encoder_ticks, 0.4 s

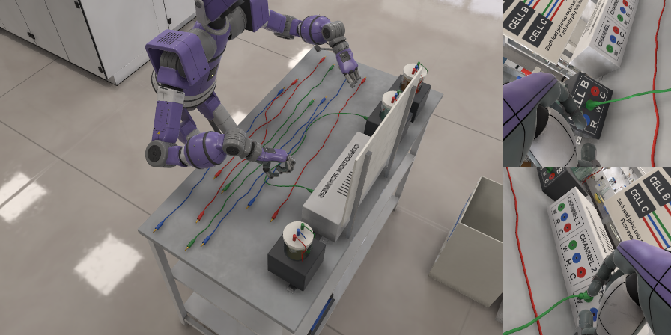R joints 39 46 -4 118 57 -65 -29, 525 -245 104, 42 -7 -91, 62 75 23, 10, tips 18 29 106, 18 65 108, 6 43 74, -10 40 66. L joints 31 49 5 119 63 -62 -32, 506 290 103, 41 7 -91, -65 72 -24, 10, tips 17 -29 106, 18 -64 108, 6 -43 74, -10 -40 66. Torso joints 432. Base. Camera 1019 -1069 1331, -38 50 -78, 82 57 -3
2497,2566,1998,3394,2697,1312,1717,10,18,29,106,18,65,108,6,43,74,-10,40,66,2395,2607,2110,3399,2762,1339,1680,10,17,-29,106,18,-64,108,6,-43,74,-10,-40,66,432,0,0,2048

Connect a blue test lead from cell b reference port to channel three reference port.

2366,2571,2123,3509,2575,1189,1994,10,18,30,106,18,65,107,6,43,73,-10,41,65,2219,2611,2326,3450,2693,1235,1908,10,17,-29,106,18,-65,108,6,-43,74,-10,-40,65,431,0,0,2048
